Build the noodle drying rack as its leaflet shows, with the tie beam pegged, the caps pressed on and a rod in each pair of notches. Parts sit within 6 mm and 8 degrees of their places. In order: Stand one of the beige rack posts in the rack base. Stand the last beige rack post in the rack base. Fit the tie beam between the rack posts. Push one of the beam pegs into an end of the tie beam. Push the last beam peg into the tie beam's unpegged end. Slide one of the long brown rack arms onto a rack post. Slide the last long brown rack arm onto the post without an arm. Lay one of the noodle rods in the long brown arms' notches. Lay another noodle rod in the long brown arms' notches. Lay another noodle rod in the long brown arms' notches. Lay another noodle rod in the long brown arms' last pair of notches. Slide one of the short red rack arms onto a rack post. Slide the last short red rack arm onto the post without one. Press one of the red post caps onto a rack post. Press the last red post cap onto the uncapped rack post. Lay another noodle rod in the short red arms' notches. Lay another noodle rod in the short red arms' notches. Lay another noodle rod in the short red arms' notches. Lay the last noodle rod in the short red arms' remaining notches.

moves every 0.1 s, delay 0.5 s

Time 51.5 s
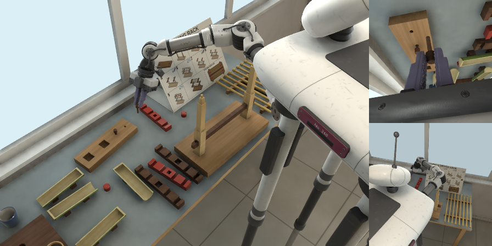C546 R458737507473588462583501444014e566667530

R569493526499503500500
R570494525499503500500
R570494523500503499500e562500479
R570494522500503499500e559501475
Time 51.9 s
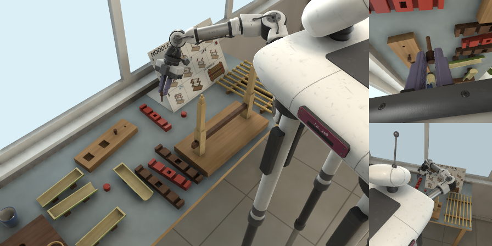C546 R484729516471588463580501440014e593661530

R570495521500503500500
R569495518499503500500
R569495513499503500500
R569495507500503499500
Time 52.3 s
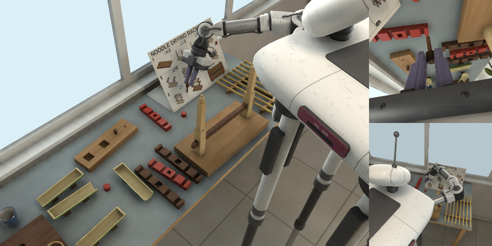C546 R511727526470588463577500437014e618660524

R568496499500503499500
R564498490
R555503481500502500500
R545508476
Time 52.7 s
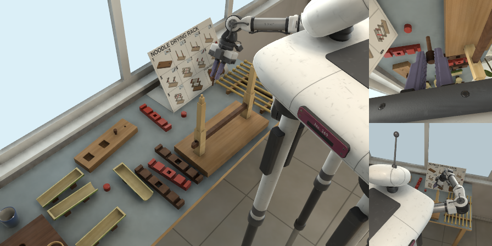C546 R539724534468588465574500433014e640660512

R529516476499501500500
R514523480e514511483
R501525486e506512496
R497521493e502511502
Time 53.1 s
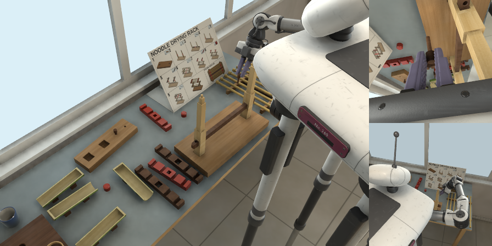C546 R565723532467588466572500430014e656659494

R497512497
R499504499501501500500
hold
hold
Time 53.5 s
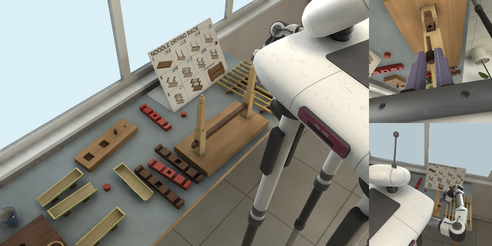C546 R575730523466588466571500429013e663663485

hold
R499502501
R499504500
R498505500
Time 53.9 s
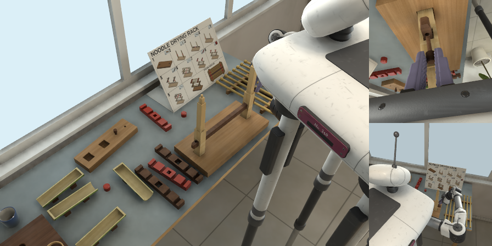C546 R574734522466588467570500429013e663664485

R499505500500499500500
R499506500
R500506500
R499506500
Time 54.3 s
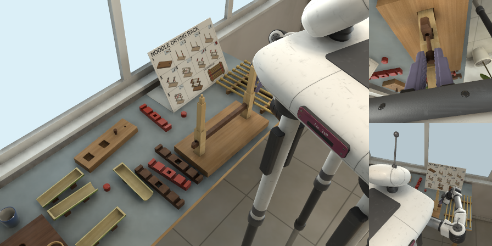C546 R574735522466588467570500429013e663664486

R500506500
R500506500
R500506501
R500506501
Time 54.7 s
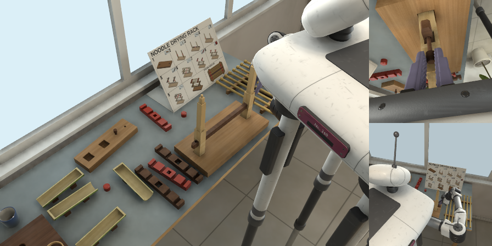C546 R574737522467588467571500429014e663666487

R500507500
R500507500
R499506500
R500506501
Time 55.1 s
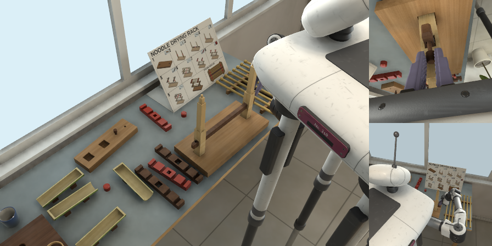C546 R574740522467588467571500429014e662667487

R500506501
R500506500
R500504500
hold
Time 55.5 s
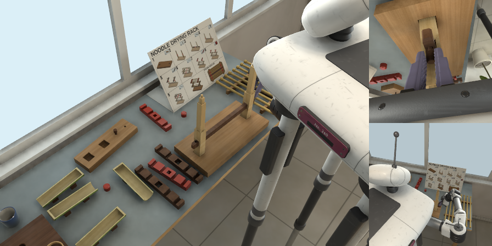C546 R574742522467588466571500429014e662668488

R500500500
hold
hold
hold
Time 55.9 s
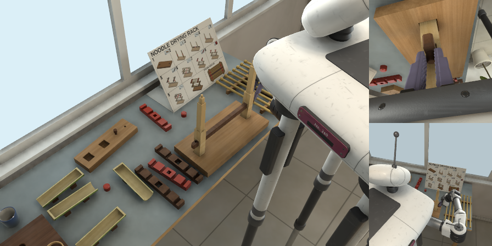C546 R574744522467588466571500429014e662669489

hold
hold
R500501500500500500515
hold
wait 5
